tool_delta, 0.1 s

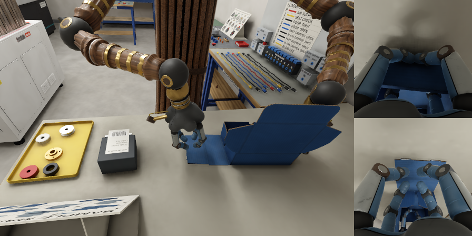R 76 478 434, 26 97 2, 62 -18 77, 30, tips 0 -25 179, 25 0 179, 0 25 179, -25 0 179. L 473 534 463, -1 100 7, 77 5 -63, 11, tips 0 16 171, 12 5 169, -2 -14 170, -14 -4 170. Base. Camera 549, 4 64 76, 100 -6 0

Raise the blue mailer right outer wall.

R510501512500500502501i500500500m500500500r500500500 L503503507500500500489t500496498i492494495m502511494r511504494 B500500500
